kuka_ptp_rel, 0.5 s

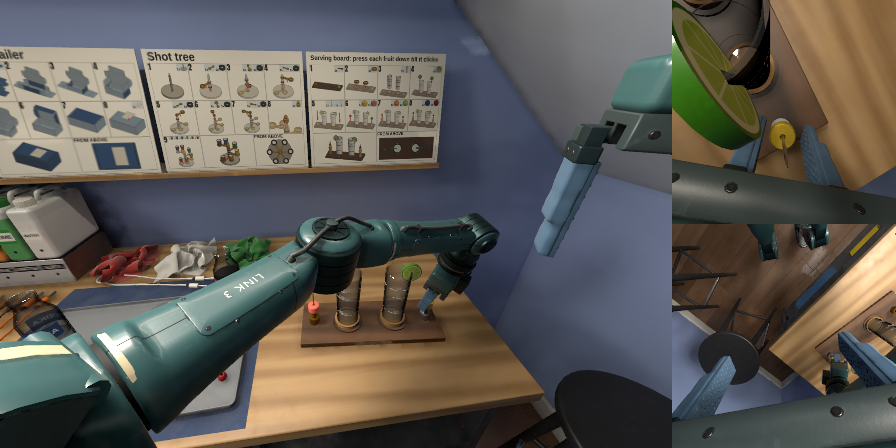R joints 120 29 -72 100 -55 115 -97, 338 -101 406, 0 0 -100, 0 100 0, 110. L joints 87 -7 -100 37 83 -90 -57, 594 33 72, 6 26 -96, 98 -21 0, 38. Torso joints 436. Base. Head 26 29. Camera 111 40 511, 79 38 -48, 43 -90 0

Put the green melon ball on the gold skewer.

R: PTP_REL {A1 -0.16, A2 0.06, A3 -0.07, A4 0.22, A5 -0.12, A6 -0.17, A7 0.03}
L: PTP_REL {A1 4.46, A2 0.78, A3 -0.17, A4 1.66, A5 3.24, A6 -2.63, A7 2.73}
L: GRIP(37.8)
SET_torso({t1 1.6})
